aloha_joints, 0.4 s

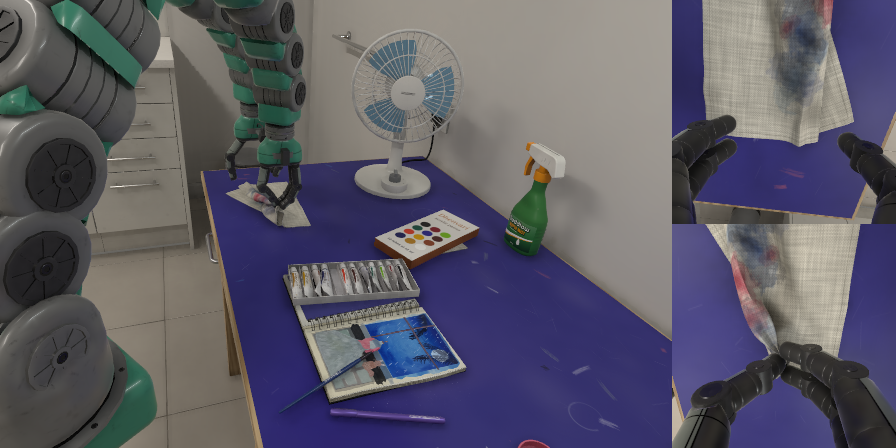R joints -15 15 -4 21 7 17 46, 621 -18 53, 0 0 -100, 87 -50 0, 0, tips 0 -7 146, 12 4 147, -12 4 146. L joints -12 17 5 18 -8 19 -20, 700 141 49, 1 0 -100, -88 48 -1, 88, tips 0 56 146, 12 -49 147, -12 -49 147. Camera -11 -615 498, 71 50 -50, 60 -80 7
[-0.211, 0.295, 0.090, 0.312, -0.133, 0.331, -0.356, 0.70, 0.000, 0.056, 0.146, 0.012, -0.049, 0.147, -0.012, -0.049, 0.147, -0.269, 0.257, -0.065, 0.371, 0.117, 0.297, 0.807, 0.00, 0.000, -0.007, 0.146, 0.012, 0.004, 0.147, -0.012, 0.004, 0.146]

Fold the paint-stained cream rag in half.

[-0.207, 0.292, 0.095, 0.305, -0.129, 0.344, -0.347, 0.55, 0.000, 0.047, 0.147, 0.012, -0.039, 0.147, -0.012, -0.039, 0.147, -0.250, 0.264, -0.063, 0.352, 0.105, 0.315, 0.799, 0.00, 0.000, 0.006, 0.139, 0.012, -0.006, 0.142, -0.012, -0.005, 0.142]
